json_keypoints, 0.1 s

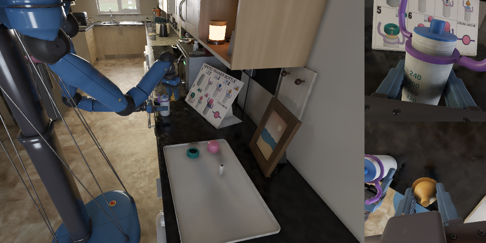R 551 76 185, 18 10 -98, 54 -84 1, 36. L 535 208 62, 99 -14 -9, -14 -99 0, 60. Base. Camera 231 -937 682, 29 80 -53, 94 -34 1
{"right": {"points": [529.9, 63.7, 302.9, 535.7, 100.0, 185.2, 566.3, 52.5, 185.7]}, "left": {"points": [416.7, 224.8, 73.2, 529.6, 168.9, 61.8, 540.5, 248.0, 61.9]}, "base": [0.0, 0.0, 0.000]}

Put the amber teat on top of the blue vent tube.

{"right": {"points": [526.5, 116.0, 308.6, 529.2, 147.9, 190.6, 558.4, 111.5, 190.6]}, "left": {"points": [416.7, 224.8, 73.4, 530.1, 173.1, 62.0, 539.9, 243.5, 62.1]}, "base": [0.0, -0.1, 0.000]}
